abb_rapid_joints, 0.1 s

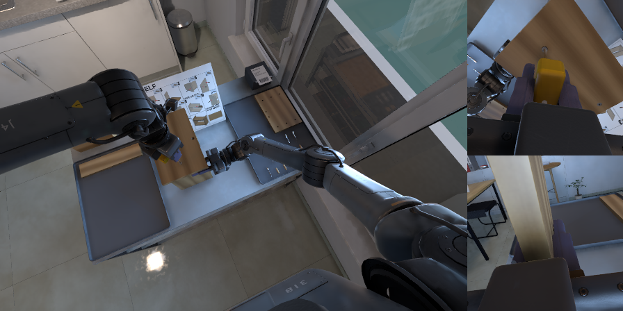R joints 36 14 -70 42 -36 58 10, 461 43 196, 1 100 1, 100 -1 -1, 20. L joints 110 16 -117 102 -65 15 -60, 462 64 413, 0 0 -100, 81 58 0, 26. Torso joints 660. Base. Camera 209 -21 965, 30 -13 -94, -40 -92 0
T_ROB_R: MoveAbsJ [36.4,14.4,-70.5,42.2,-36.1,57.7,10.0], vmax, fine, tool0;
T_ROB_R: g_MoveTo 20.2;
T_ROB_L: MoveAbsJ [110.1,16.1,-117.1,102.0,-65.2,14.6,-59.8], vmax, fine, tool0;
T_ROB_L: g_MoveTo 25.6;
Set_torso [660.0];
Set_base [0.0,0.0,0.0];

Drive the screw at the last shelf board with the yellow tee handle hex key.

T_ROB_R: MoveAbsJ [36.6,14.4,-70.8,42.2,-36.3,57.6,10.1], vmax, fine, tool0;
T_ROB_R: g_MoveTo 0.0;
T_ROB_L: MoveAbsJ [107.2,17.2,-113.3,101.7,-69.0,12.6,-34.9], vmax, fine, tool0;
T_ROB_L: g_MoveTo 0.0;
Set_base [0.1,0.0,0.0];
